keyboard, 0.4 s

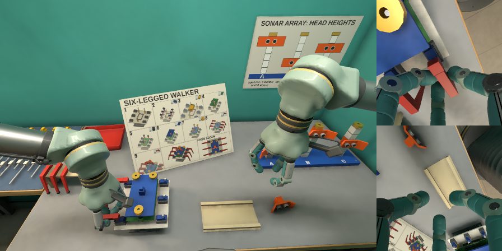R 206 378 293, 0 100 0, -84 0 -55, 31, tips 0 -23 147, 20 11 147, -20 12 147. L -222 516 255, -3 100 -7, 8 -6 -99, 13, tips 0 21 147, 10 -7 144, -7 -6 145. Base. Head -13 38. Camera 602, 0 62 79, 100 0 0

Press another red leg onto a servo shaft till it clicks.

R> x1 L> r4 s1 z10 thumb 0 -2 0 index 4 -2 2 middle -8 -3 2
